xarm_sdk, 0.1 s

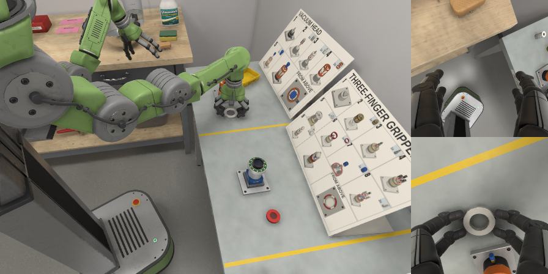R 636 -59 5, 0 0 -100, -76 65 0, 49, tips 18 -33 135, 18 32 135, -18 32 135, -18 -32 135. L 457 354 139, 35 -3 -94, 59 -77 25, 126, tips 18 74 147, 18 -74 147, -18 -74 147, -18 74 147. Base. Camera 152 -595 690, 36 54 -76, 83 -56 0
right.set_servo_cartesian([635.8, -58.8, 5.3, 179.9, 0.0, -130.8])
right.set_gripper_position(330)
right.move_thumb(18.5, -33.1, 135.4)
right.move_index(18.4, 31.8, 135.0)
right.move_middle(-18.4, 31.6, 135.2)
right.move_ring(-18.4, -31.9, 135.0)
left.set_servo_cartesian([456.8, 353.6, 138.6, 165.2, -14.5, 41.6])
left.set_gripper_position(850)
left.move_thumb(18.4, 74.0, 146.6)
left.move_index(18.4, -74.1, 146.5)
left.move_middle(-18.4, -74.1, 146.5)
left.move_ring(-18.4, 74.1, 146.5)
base.move(0.0, 0.0, 0.0)

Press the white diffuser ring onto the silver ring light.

right.set_servo_cartesian([636.7, -58.4, 4.8, 179.9, 0.1, -130.8])
right.set_gripper_position(379)
right.move_thumb(18.5, -35.3, 135.5)
right.move_index(18.4, 35.8, 135.0)
right.move_middle(-18.4, 35.6, 135.2)
right.move_ring(-18.4, -36.7, 135.3)
left.set_servo_cartesian([457.6, 353.8, 138.0, 165.3, -14.5, 41.6])
base.move(0.0, -0.1, 0.0)
